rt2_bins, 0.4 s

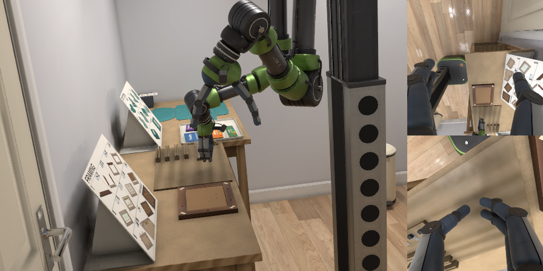R 383 -206 871, 1 3 -100, 39 92 3, 16, tips 0 -17 145, 12 16 147, -12 16 147. L 358 497 1192, 2 2 -100, 99 -14 2, 126, tips 0 75 145, 12 -74 147, -12 -74 147. Base. Camera 447 1669 1502, -3 -96 -28, -99 6 -11

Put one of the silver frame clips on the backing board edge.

0 130 100 128 128 127 72 222 128 128 128 128 128 128 128 128 128 128 128 128 128 128 128 0 128 128 128 128 128 128 128 128 128 128 128 128
